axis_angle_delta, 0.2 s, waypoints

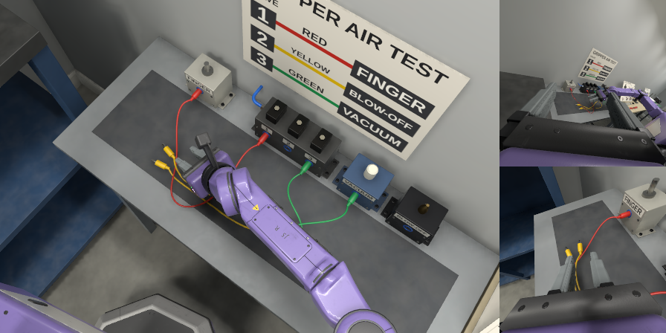R 511 -2 83, 31 73 -62, 92 -39 0, 30. L 322 458 367, 72 -69 -7, -64 -71 30, 94. Camera 206 -293 1010, 34 16 -93, 42 -91 0

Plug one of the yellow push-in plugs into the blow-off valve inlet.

right position: -1.5 1.6 -1.6; rotation: 0.20 -0.06 0.98 12.2
left position: 0.0 0.0 0.0
